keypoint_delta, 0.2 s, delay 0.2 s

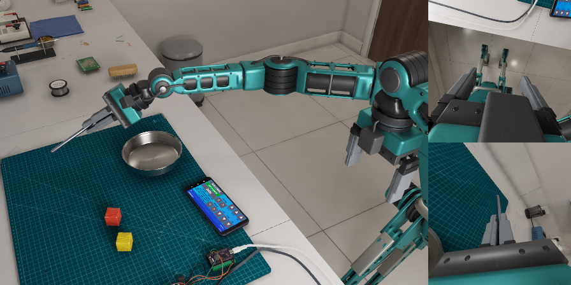R -312 633 822, -86 44 -25, -50 -83 26, 8. L 281 529 536, 0 100 0, -45 0 89, 94. Camera 726, 0 64 77, 100 1 0

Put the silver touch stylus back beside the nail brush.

R501496539486491540497506545 L500500500
